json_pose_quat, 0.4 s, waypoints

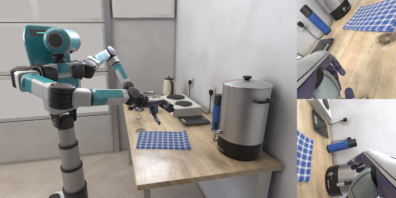R 602 228 1103, 61 18 -77, 9 95 29, 93, tips 15 -10 122, 21 103 119, 4 105 123, -13 105 119, -28 102 98. L 185 536 958, 0 0 -100, -99 -17 0, 14, tips 17 -25 104, 17 -71 105, 6 -36 87, -9 -32 78, -19 -32 70. Camera 1087 -607 1478, -56 78 -28, 82 57 -2
{"right": {"position": [0.602, 0.228, 1.103], "rotation": [0.312, 0.088, 0.938, 0.124], "gripper": 0.093, "thumb": [0.015, -0.010, 0.122], "index": [0.021, 0.103, 0.119], "middle": [0.004, 0.105, 0.123], "ring": [-0.013, 0.105, 0.119], "little": [-0.028, 0.102, 0.098]}, "left": {"position": [0.185, 0.536, 0.958], "rotation": [0.001, -0.764, 0.645, 0.001], "gripper": 0.014, "thumb": [0.017, -0.025, 0.104], "index": [0.017, -0.071, 0.105], "middle": [0.006, -0.036, 0.087], "ring": [-0.009, -0.032, 0.078], "little": [-0.019, -0.032, 0.070]}}

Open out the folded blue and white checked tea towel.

{"right": {"position": [0.554, 0.215, 1.038], "rotation": [0.104, 0.236, 0.965, 0.050], "little": [-0.028, 0.101, 0.098]}, "left": {"position": [0.183, 0.536, 0.958], "rotation": [0.001, -0.765, 0.644, 0.001], "index": [0.017, -0.070, 0.105], "middle": [0.006, -0.036, 0.086], "little": [-0.018, -0.032, 0.070]}}
